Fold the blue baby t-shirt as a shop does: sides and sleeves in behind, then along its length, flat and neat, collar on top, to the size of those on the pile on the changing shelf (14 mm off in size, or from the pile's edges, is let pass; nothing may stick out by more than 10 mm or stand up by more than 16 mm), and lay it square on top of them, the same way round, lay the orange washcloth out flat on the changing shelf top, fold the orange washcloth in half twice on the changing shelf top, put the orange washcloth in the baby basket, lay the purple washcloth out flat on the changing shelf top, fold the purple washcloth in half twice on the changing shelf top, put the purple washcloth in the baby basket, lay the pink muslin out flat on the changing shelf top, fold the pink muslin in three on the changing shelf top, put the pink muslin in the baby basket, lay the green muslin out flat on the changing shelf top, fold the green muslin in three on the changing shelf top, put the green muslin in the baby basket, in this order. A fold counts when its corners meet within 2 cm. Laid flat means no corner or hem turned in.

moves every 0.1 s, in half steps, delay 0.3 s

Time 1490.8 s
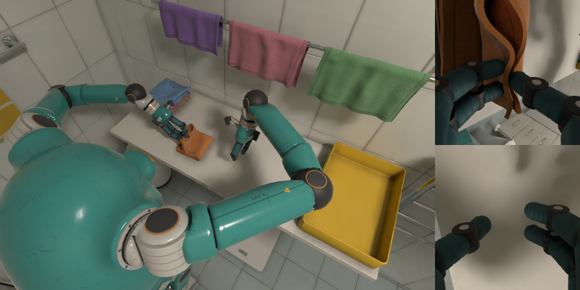C552 R518683380484598490551517584030t500476646i512523647m488523647e551626316 L466684403568567471562426474002t500510643i512490645m488491645e352654427

L515482493503500510500
L527466486507500522500
L535462483510500525500
L535468483511500527500i500506498
L532472482511500527500t500493497
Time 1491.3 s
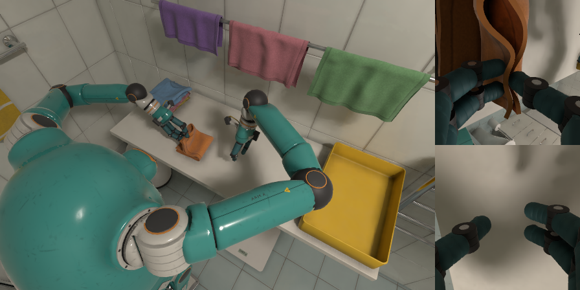C552 R517683380484598490551517584030t500476646i512523647m488523647e551626316 L468682402565571472565429472002t500509643i512490645m488490645e359652430

L532474482510500525500
L533480484510500525500
L533484484511500527500
L530490483510500523500
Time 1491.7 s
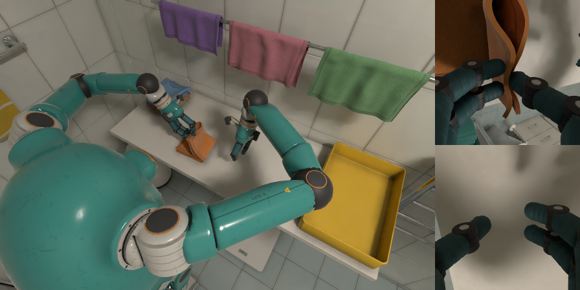C552 R518683380484598490551517584030t500476646i512523647m488523647e551626316 L474675399550584479577446467002t500509643i512490645m488490645e378644434

L527494486508500519500
L521498488507500518500
L518498491507500515500
L512498493505500509500
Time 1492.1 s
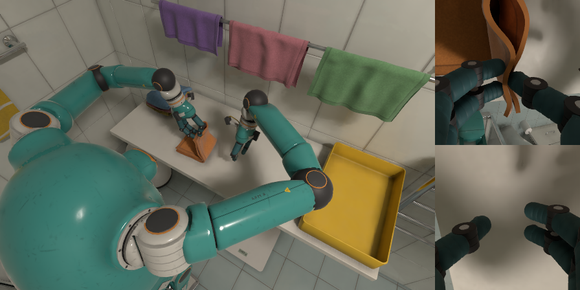C552 R518683380484598490551517584030t500476646i512523647m488523647e551626316 L480673396535592485585461464002t500509643i512490645m488490645e393638434

hold
hold
hold
hold
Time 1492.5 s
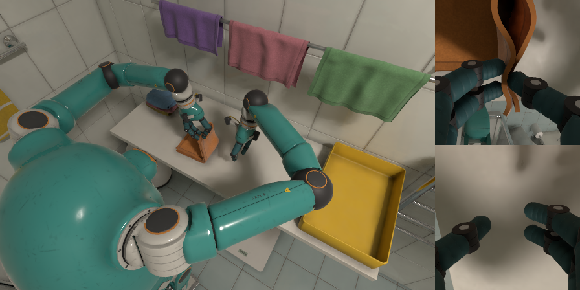C552 R518683380484598490551517584030t500476646i512523647m488523647e551626316 L484672393525596489588472462001t500508643i512490645m488490645e403635432

hold
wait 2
L483508511497500490500
L467514519491500479500
L459518522489500473500
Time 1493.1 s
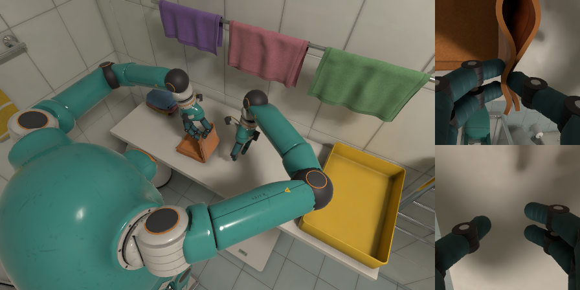C552 R518683380483598490551517584030t500476646i512523647m488523647e551626316 L484672393525596489588472462001t500508643i512490645m488490645e403634432

L459520522489500473500
L461526521490500475500
L461528521490502475500
L461530518490502475500
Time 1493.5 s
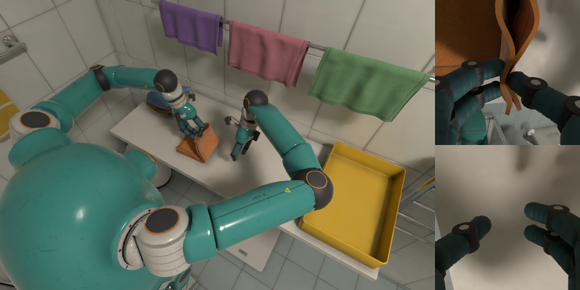C552 R517683380483598490551517584030t500476646i512523647m488523647e551626316 L477675397539590483583457464001t500509643i512490645m488490645e384642435

L461534518488500476500
L465536517491500479500
L471534515495500484500m500507498
L477532513494500487500
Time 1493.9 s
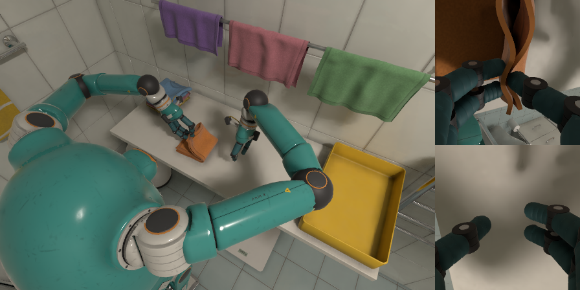C552 R518683380483598490551517584030t500476646i512523647m488523647e551626315 L471680401553581477575442467001t500509643i512490645m488490645e368648433

L480530511493500488500i500506498
L485524510495500491500t500492497m500507497
L488518507498500494500
L490514503499500496500i500506498
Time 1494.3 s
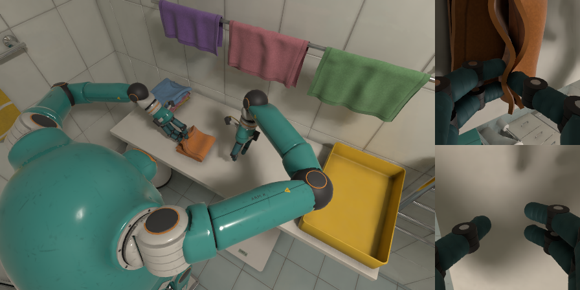C552 R518683380483598490551517584030t500476646i512523647m488523647e551626316 L464688405565571472565430472001t500509643i512491645m488491645e350654426

L492512503499500496500m500508497
hold
Li500507497
L500500500
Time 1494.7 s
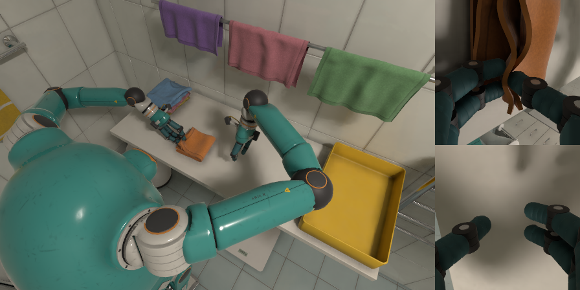C552 R518683380483598490551517584030t500476646i512523647m488523647e551626316 L462691406568568471562427473001t500509643i512491645m488491646e347655424

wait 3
L496500498
L495502497i500506498m500507497
L496500498t500494498i500504499m500506498
L497498500t500495499m500505499
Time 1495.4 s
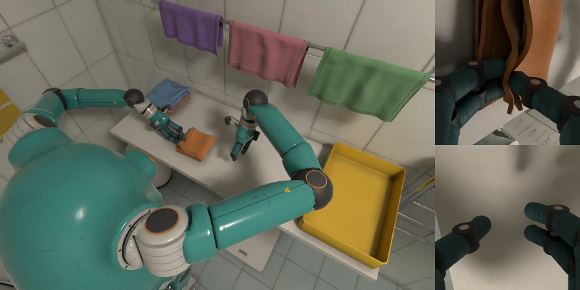C552 R518683380484598490551517584030t500476646i512523647m488523647e551626316 L461692406568567471561426473001t500509643i512491645m488491646e346655424

L497496500t500498499i500502499m500503499
L500496500t500504501i500497500m500497500
L500494500t500509501i500492501m500492500
L500492500t500507502i500495501m500494501
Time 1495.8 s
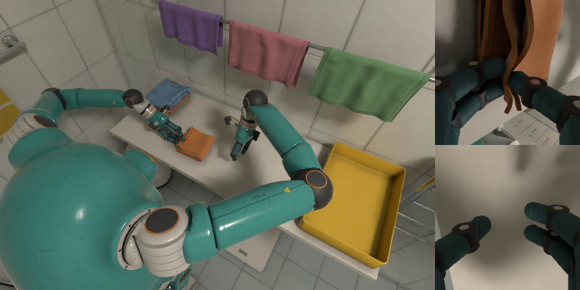C552 R518683380483598490551517584030t500476646i512523647m488523647e551626316 L460692406568567471561426473001t500509644i512490646m488491646e345655424

Lt500510501i500491501m500491501
L497494500t500505500i500496500m500495500
L492494503t500505500i500495500m500495500
L485496507
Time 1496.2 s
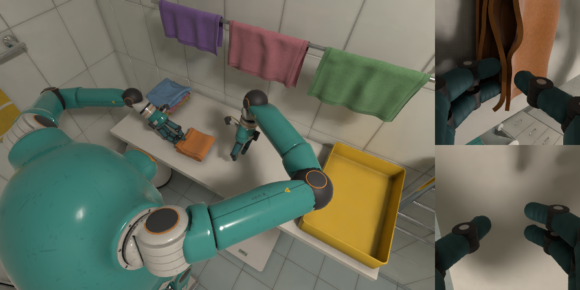C552 R518683380483598490551517584030t500476646i512523647m488523647e551626316 L460691406568567471561426473015t500517646i512484647m488484647e345654424

L477498510t500503500i500497500m500497500
L473494511500500503500
L474488513504500512500
L477482510508500519500i500499500
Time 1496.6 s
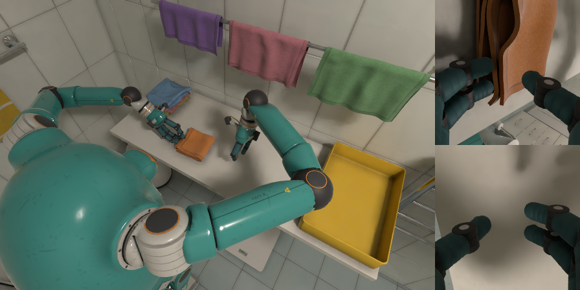C552 R518683380483598490551517584030t500476646i512523647m488523647e551626316 L458690407568567471561426473027t500523646i512479647m488479647e342652423

L480474511510500525500e515452522
L480468511511500527500
L479458512511500527500
L479460509509500524500
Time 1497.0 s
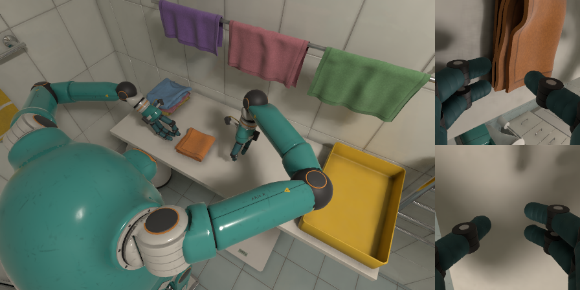C552 R518683380484598490551517584030t500476646i512523647m488523647e551626316 L452687409561574474568433471030t500524646i512477647m488477647e342645426

L488472507507500515500
hold
hold
L500500500
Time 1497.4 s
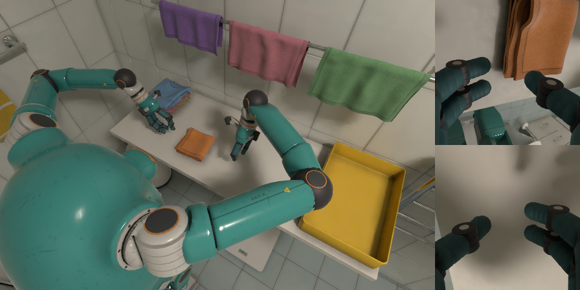C552 R518683380483598490551517584030t500476646i512523647m488523647e551626316 L448679412547586480579449466030t500524645i512477647m488477647e346636429

R498498504t500499500i500501500m500501500
R485494520497500502500
R470490539491498505500t500498500i500502500m500502500
R462490548488498504500
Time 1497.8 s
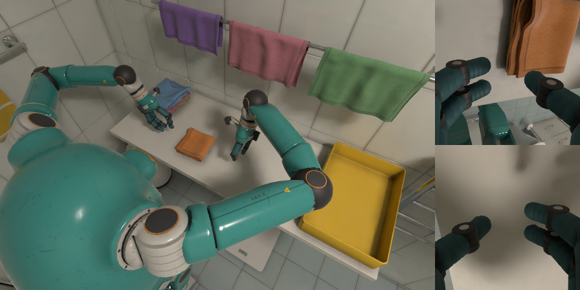C552 R517683380484598490551517584030t500476646i512523647m488523647e551626316 L448679412546587481580450466030t500524646i512477647m488477647e346636429

R462492548489498506500t500498500i500502500m500502500
R462496546491498505500
R459498545491498505500t500498500i500502500m500502500
R458498546489498506500
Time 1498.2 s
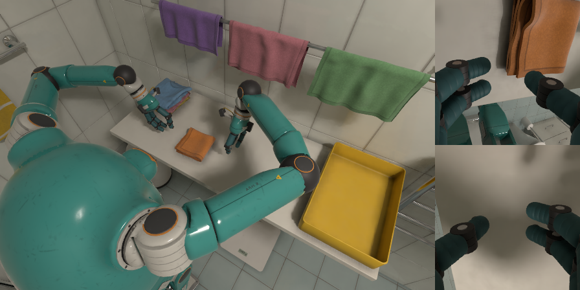C552 R510681390480596483549525583034t500474646i512525647m488525647e544626329 L447679412546587481580450466030t500524645i512477647m488477647e346636429

R458500546489498506500
R453506547489498506500
R450510550489498506500t500499500m500501500
R449516551489498506500
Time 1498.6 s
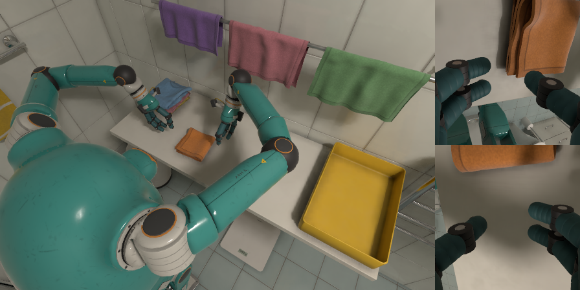C552 R503680398476594476547533582037t500472646i512527647m488527647e537627339 L448679412546587481580450466030t500524645i512477647m488477647e346636429

R447522550489498506500
R456526541488498504500
R465526530491498505500
R477526519494500502500
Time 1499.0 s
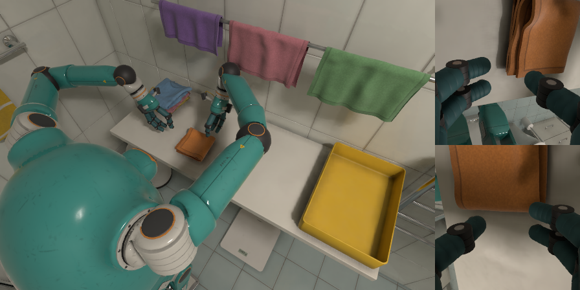C552 R492683409472590468544542579039t500472646i512527647m488527647e522628353 L448679412546587481580450466030t500524645i512477647m488477647e346636429

R487526510
R494526505500500500500
R494526502
R496518501
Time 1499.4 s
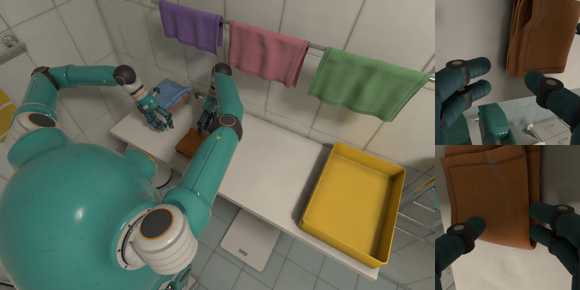C552 R485688415470587462542548577039t500471646i512527647m488528647e505631362 L447679412546587481580450466030t500524646i512477647m488477647e346636429

hold
hold
hold
hold
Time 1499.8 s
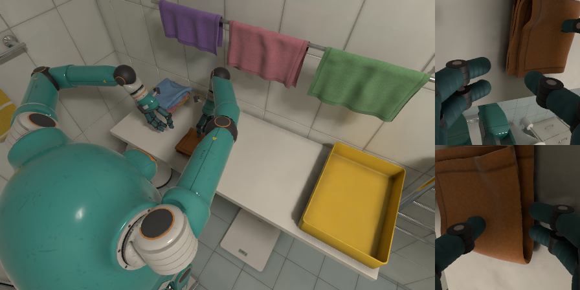C552 R484692415470587462542548577039t500471646i512527647m488528647e501633363 L448679412546587481580450466030t500524645i512477647m488477647e346636429

hold
hold
hold
hold
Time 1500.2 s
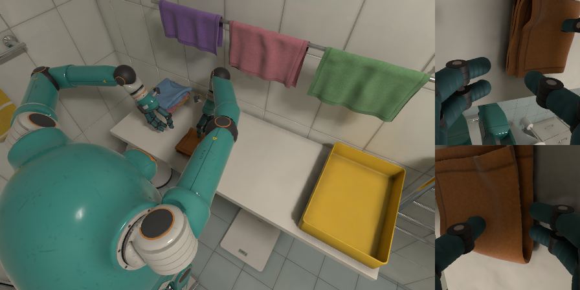C552 R484692415470587462542548577039t500471646i512527647m488528647e501633363 L448679412546587481580450466030t500524646i512477647m488477647e346636429

hold
R501506502t500499500i500502500m500501500
R501510502t500498500m500502500
R500510503i500502500
R498508501t500501500i500499500m500499500
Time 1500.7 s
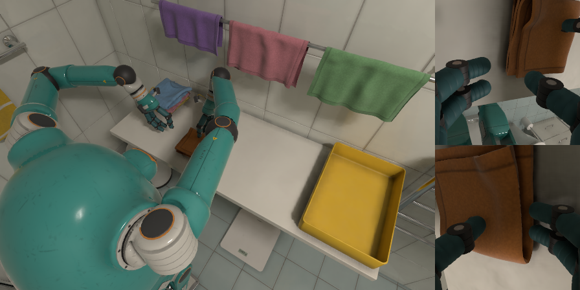C552 R484692415470587462542548577039t500471646i512527647m488528647e501633363 L448679412546587481580450466030t500524645i512477647m488477647e346636429

R500506500
R502506499t500504500i500496500m500496500
Rt500504499i500497499m500497499
R499504498t500509497i500493498m500493498
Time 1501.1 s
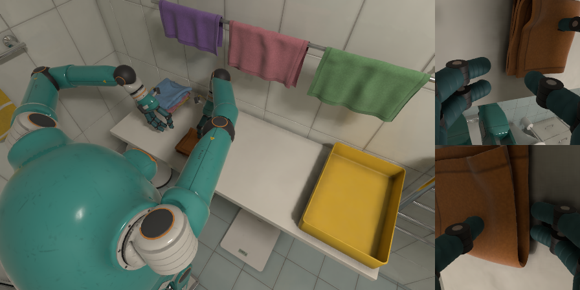C552 R484694415470587462542548577042t500470646i512529647m488529647e499634364 L448679412546587481580450466030t500524645i512477647m488477647e346636429

Rt500513496i500490497m500490497
R500502500t500513496i500489498m500489498
R500502500t500510497i500491498m500491498
Rt500508498i500493499m500493499
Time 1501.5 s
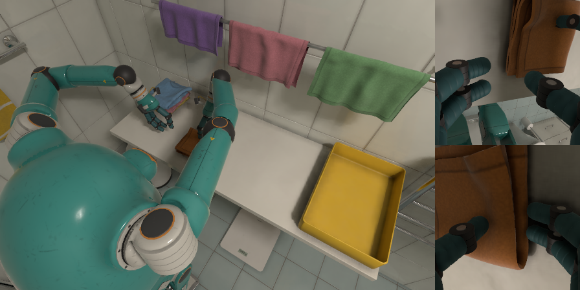C552 R484695415470587462542548577028t500478644i512523645m488522646e500635364 L448679412546587481580450466030t500524645i512477647m488477647e346636429

Rt500504500i500496500
R499500498m500497500
Rt500501501
Rt500499502i500500501m500500501
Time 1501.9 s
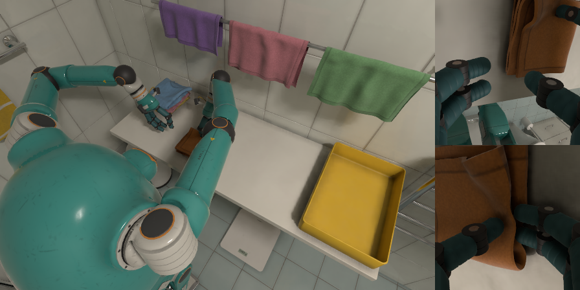C552 R484695415470587462542548577006t500490641i512512643m488513644e499635364 L448679412546587481580450466030t500524646i512477647m488477647e346636429

Rt500498502i500501501m500501501
Rt500501500i500499500m500499500
Rt500501500i500499500m500499500
Rt500505498i500496499m500496499
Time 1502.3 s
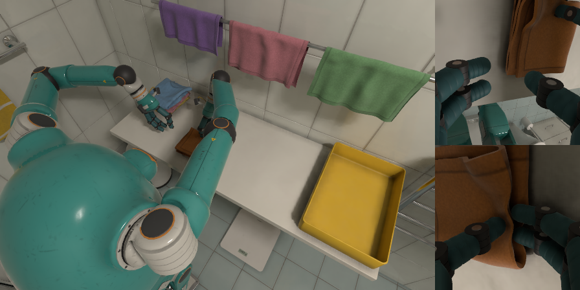C552 R484695415470587462542548577006t500489643i512512645m488512645e500635363 L448679412546587481580450466030t500524645i512477647m488477647e346636429

Rt500509497i500493498m500492498
Ri500493498
Rt500508497i500493498m500493498
Rt500509496i500493498m500493497
Ri500493498m500492497
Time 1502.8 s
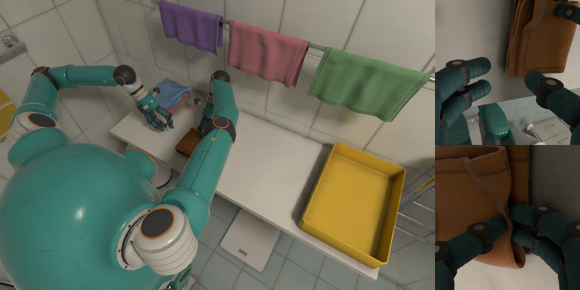C552 R484695415470587462542548577000t500492643i512509644m488509645e500635363 L448679412546587481580450466030t500524646i512477647m488477647e346636429

R500502500
hold
Rt500510496i500493497
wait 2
R499492498i500492497m500492497
R498484497
R498480497
R499480496t500510495
R498482497
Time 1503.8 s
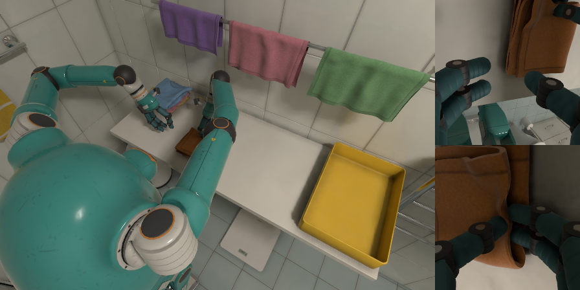C552 R484695415470587462542548577000t500492643i512508645m488509645e501635363 L447679412546587481580450466030t500524646i512477647m488477647e346636429

R498484497
R499488498
hold
hold
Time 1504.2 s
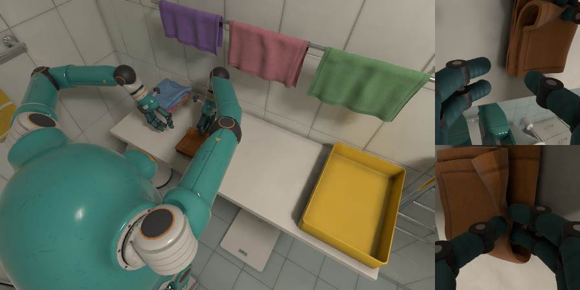C552 R483691414470587462542548577000t500492643i512508645m488508645e504633362 L448679412546587481580450466030t500524646i512477647m488477647e346636429

hold
R501512502
R504524505
R504524505
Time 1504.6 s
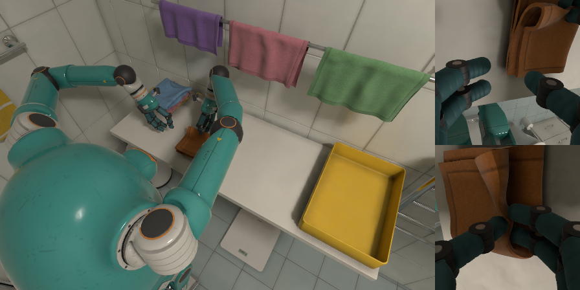C552 R483690414470587462542548577000t500492643i512508645m488508645e505632362 L448679412546587481580450466030t500524646i512477647m488477647e346636429

R502516503m500492497
R498506501500500497500t500507497i500495498m500495498
R500500500501500494500t500498500i500502500m500502500
R499494498502500493500t500492502i500507502m500507502
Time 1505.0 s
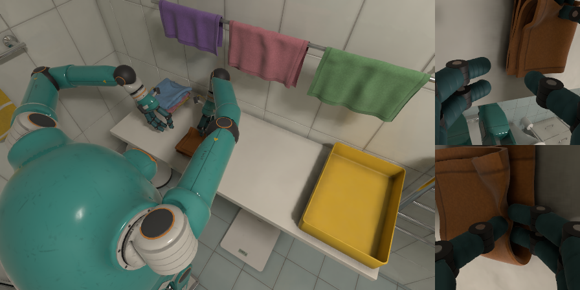C552 R484694415470587462542548577000t500492643i512508645m488508645e502634363 L448679412546587481580450466030t500524645i512477647m488477647e346636429

R499492498502500493500t500491502i500507502m500507502
R497492500502498493500t500489501i500510501m500510501
R497494500502498493500t500495500i500505500m500505500
R499498498505500493500t500492500i500508500m500508500
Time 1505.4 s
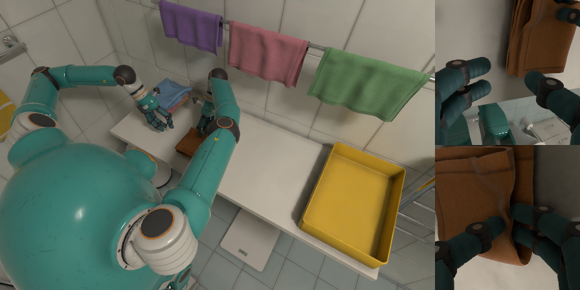C552 R484693414474589463544546577011t500486645i512514646m488514646e504633362 L448679412546587481580450466030t500524646i512477647m488477647e346636429

R500498500508500494500t500496500i500504500m500504500
R502500499509500495500t500491500i500509500m500509500
R500500500509500495500t500496500i500504500m500504500
R500500500509500495500t500490500i500510500m500510500
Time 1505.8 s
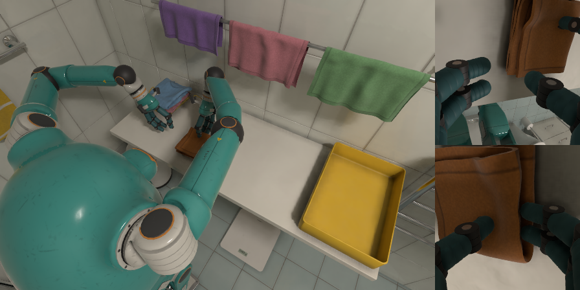C552 R483692414478591465546541579026t500478645i512521647m488521647e505632362 L447679412546587481580450466030t500524645i512477647m488477647e346636429

R500500500509500495500t500497500i500504500m500504500
Rt500494500i500507500m500507500
R499504498502500499500i500504500m500504500
R499508498502500499500t500496500i500504500m500504500
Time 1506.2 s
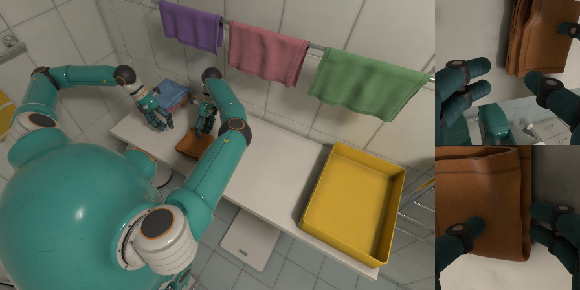C552 R484692415483594472547533582045t500468645i512530647m488530647e512631359 L447679412546587481580450466030t500524646i512477647m488477647e346636429

R499510498t500497500i500503500
R499510498502502499500m500502500
R499512498503502498500
hold
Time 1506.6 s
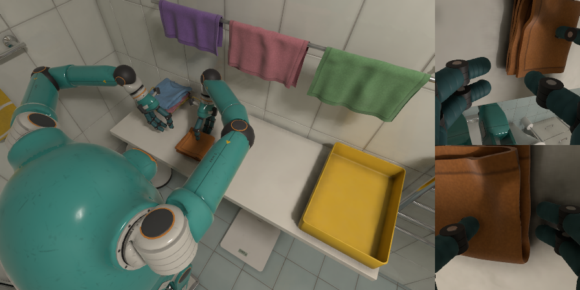C552 R483694414483595473547532582052t500465645i512534647m488534647e513632358 L447679412546587481580450466030t500524645i512477647m488477647e346636429

hold
hold
R499502498497500502500t500502500i500499500m500499500
R499502498495500504500t500506499i500495499m500495499
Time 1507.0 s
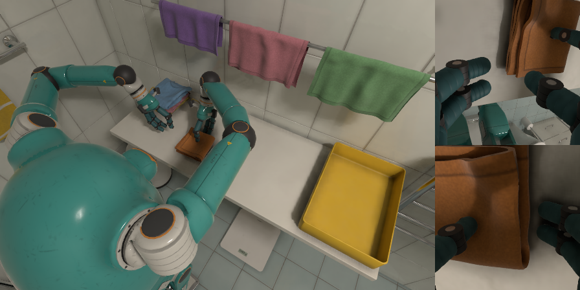C552 R483695414484596475548530582054t500464645i512535647m488535647e513633358 L448679412546587481580450466030t500524645i512477647m488477647e346636429

R498502497495498504500t500511498i500491499m500492499
R498502497495498504500t500511498i500491499m500491499
R498500497494500505500t500512497i500489498m500489498
R498502497492500503500t500512497i500489498m500489498
R498502497494500502500t500510498i500490498m500490498
